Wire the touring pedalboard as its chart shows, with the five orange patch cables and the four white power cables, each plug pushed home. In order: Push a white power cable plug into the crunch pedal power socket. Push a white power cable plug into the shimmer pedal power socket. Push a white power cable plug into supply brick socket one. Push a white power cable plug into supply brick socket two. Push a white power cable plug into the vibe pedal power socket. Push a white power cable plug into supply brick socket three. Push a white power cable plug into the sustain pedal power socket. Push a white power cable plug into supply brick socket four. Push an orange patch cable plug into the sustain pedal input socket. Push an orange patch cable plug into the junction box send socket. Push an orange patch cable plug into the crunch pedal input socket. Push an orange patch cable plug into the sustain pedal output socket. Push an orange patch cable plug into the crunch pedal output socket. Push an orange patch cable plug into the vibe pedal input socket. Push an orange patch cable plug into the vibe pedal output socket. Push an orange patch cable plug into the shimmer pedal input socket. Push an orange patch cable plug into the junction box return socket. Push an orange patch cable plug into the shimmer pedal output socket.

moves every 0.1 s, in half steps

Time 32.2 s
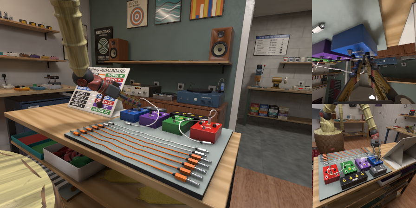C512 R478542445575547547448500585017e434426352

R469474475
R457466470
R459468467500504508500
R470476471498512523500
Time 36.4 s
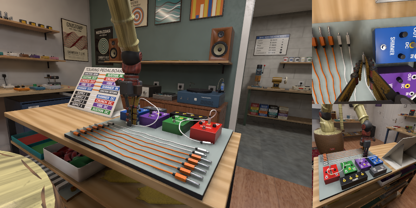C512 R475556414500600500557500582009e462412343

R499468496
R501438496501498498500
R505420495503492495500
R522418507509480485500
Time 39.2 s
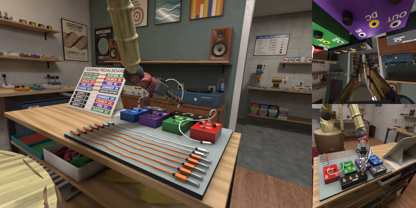C512 R531537441575546547447500585009e465422346

R501506498
R503512497
R501516498
R501516498
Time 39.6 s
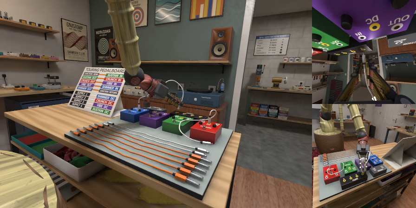C512 R532540441575546547447499585009e465424347

R499514496
R501512496
R501510496
R501510498
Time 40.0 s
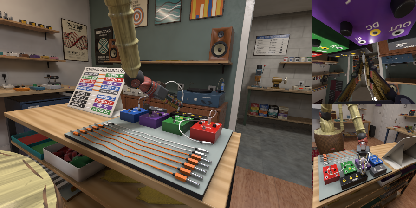C512 R531541441575546547447499585009e466425347

R497508495
R492508492
R487508489
R481508484
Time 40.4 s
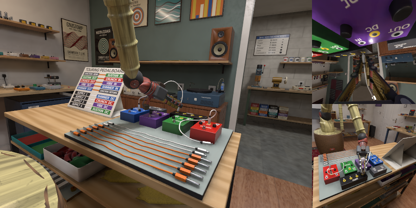C512 R531541440576545547447499585010e465426347

R479510483
R484510486
R489510488
hold
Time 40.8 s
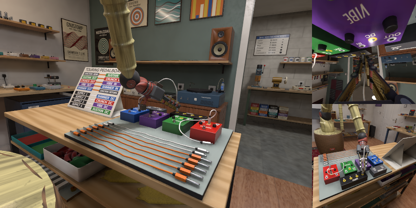C512 R528542439576545547447499585009e464425347

R501510496
R504512499
R504516499
R500520498
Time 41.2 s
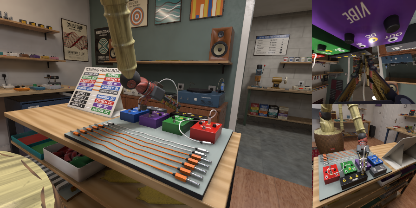C512 R528542439576545547448499585009e464425347

R499524494
R497524495
hold
R496520493
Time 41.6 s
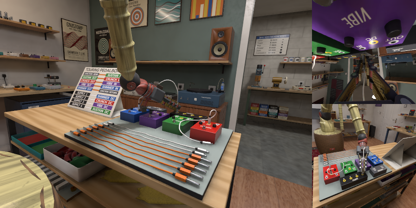C512 R528543439576544547448499585009e464427348

R499514494
R499506494
R499502494
R499498494
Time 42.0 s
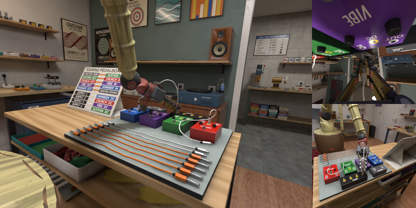C512 R528543439576546547447499585009e464426347

hold
hold
R497498495500500500514
R497498495500500500508
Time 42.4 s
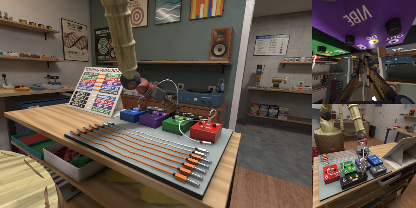C512 R528543439575546547447499585009e464425347

hold
hold
hold
hold
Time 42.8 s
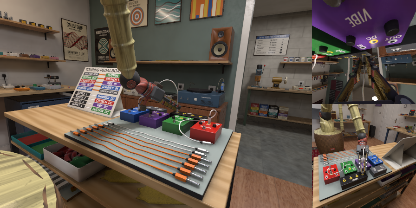C512 R528542438575546547447499585017e464425347

R496496493
R484486486
R467470477
R457454470
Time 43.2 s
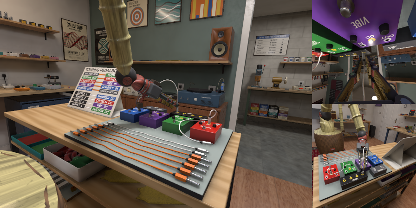C512 R523538435575546547447499585017e461421345

R457442470494498500500
R464436472481494499500
R471440476468490496500
R475452482457484494500
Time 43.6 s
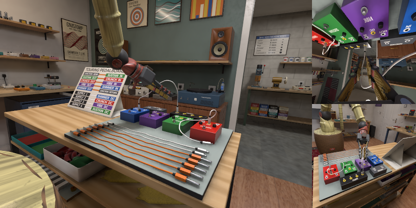C512 R515525430573552544442514580017e456409336

R480462478451478494500
R490470468449476495500
R500480459449474495500
R506494453450472496500
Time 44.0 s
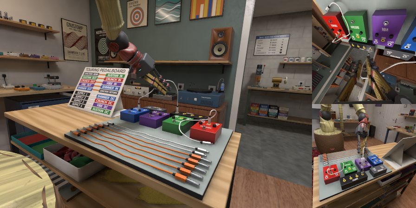C512 R513519423568564536430543557017e455399329

R512506451452470500500
R517514452453468502500
R521516453455468501500
R522518455457466503500
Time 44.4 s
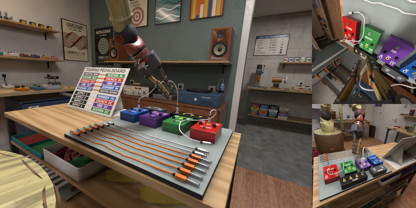C512 R517521414561575528420556522017e459395325

R522520455457464503500
R522520455458462505500
R519520454460460506500
R520520456465458509500
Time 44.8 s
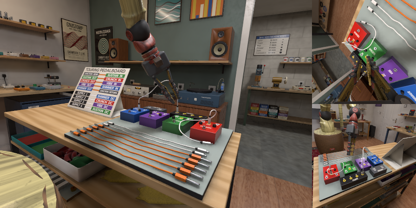C512 R522525405550584520418554482017e464393322

R522520455465458509500
R522520455466456511500
R520520458470454512500
R522522455472454511500
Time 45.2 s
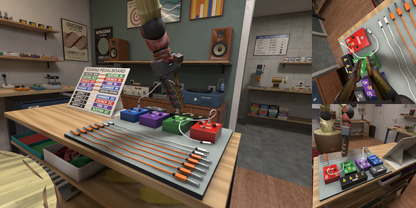C512 R526529397538592514426539445017e470392320

R521524453474452513500
R519524454475450515500
R521522453479450514500
R522524455481448515500
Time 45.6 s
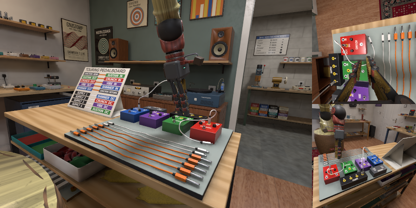C512 R531534388524597509449521417017e477393318

R520524458484448517500
R521524460486448518500
R521526460490448517500
R522530455492448517500
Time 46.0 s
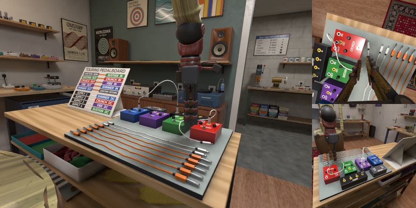C512 R534539382510599506478508403017e485395317

R521534453496454516500
R520536456497466511500
R515530463500480506500
R508522475
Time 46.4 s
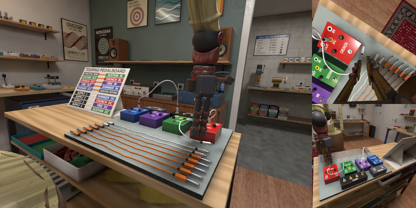C512 R538547373499600505503505400017e493399316

R504512484500498500500
R500506494
hold
R500502498
hold
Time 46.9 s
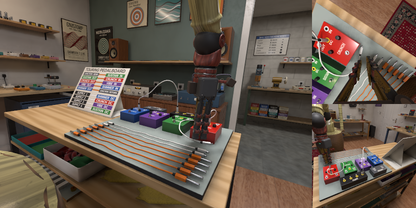C512 R539548371500600505503505400017e494399316

hold
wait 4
R498502500
hold
hold
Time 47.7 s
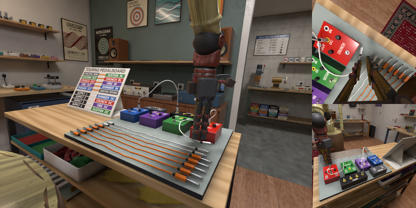C512 R539548372500600505503505400017e494399316

hold
R515506502502514500500
R527516510506528500500
R527530510506532500500
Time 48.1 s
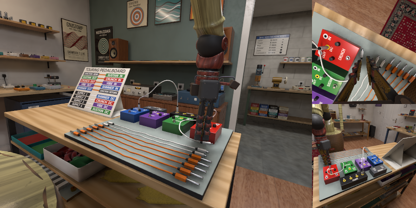C512 R542550373500600508490508401017e496401317

R518540506506528499500
R509536502504518499500
R502524500
R499514496
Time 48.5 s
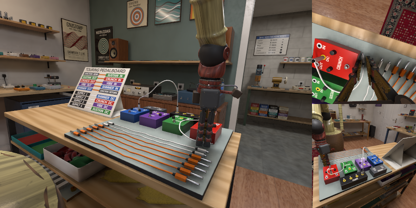C512 R544555374501600509480509403016e499405319

hold
R500512498500500500484
hold
hold
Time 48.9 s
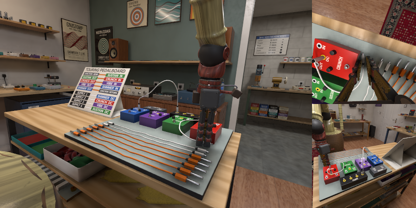C512 R544555374501600509479509403016e499405319

hold
hold
hold
hold
hold
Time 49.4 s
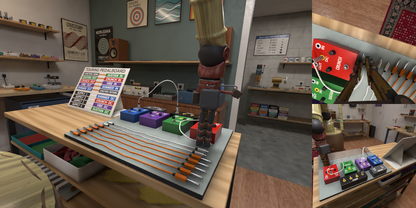C512 R544556374501600508479508402011e500405319

hold
hold
hold
hold
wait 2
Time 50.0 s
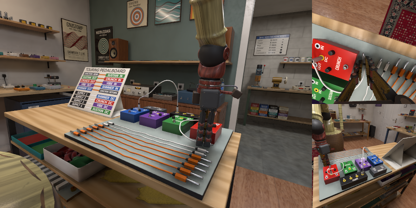C512 R544556373501600508479508403009e500405319

R500490502
R501468504
R498440500504502499500
R494424500506508500500
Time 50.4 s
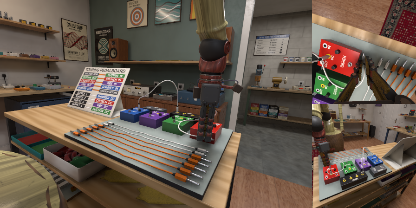C512 R545552375502600509479510403009e497401316

R492424517515520500500
R489436538523534502500
R486452559528542503500
R487462571533544506500
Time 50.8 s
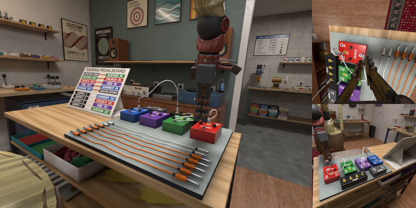C512 R542535382505597524458524413009e490393310

R488472573533542508500
R489478571534542512500
R488482567535540514500
R488484567535540516500
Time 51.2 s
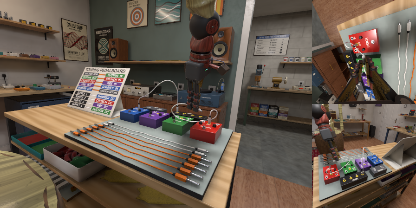C512 R540530397508589544431537437009e488393310

R488482567536538518500
R488482567536538520500
R490484565537536524500
R491488562538534525500
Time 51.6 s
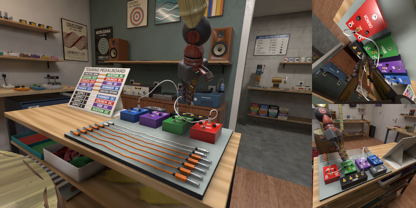C512 R538526411511578562412537470009e486396312

R495490561538532527500
R497492561536530528500
R498500558537528530500
R502512555537526532500
